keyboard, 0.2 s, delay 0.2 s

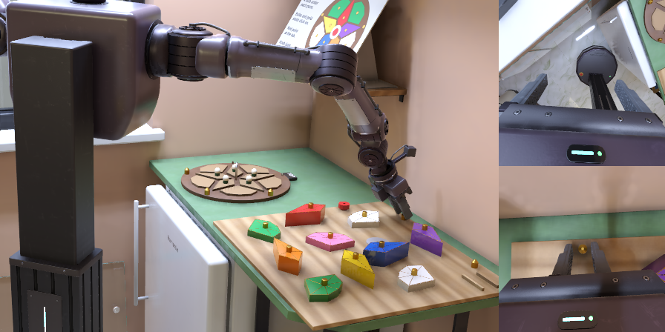R 434 722 1847, 50 84 23, 43 0 -90, 29. L -458 339 2001, 0 100 0, 96 0 -27, 110. Base. Camera 755, 2 32 95, 100 -5 0

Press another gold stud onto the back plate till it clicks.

R> f1 x29
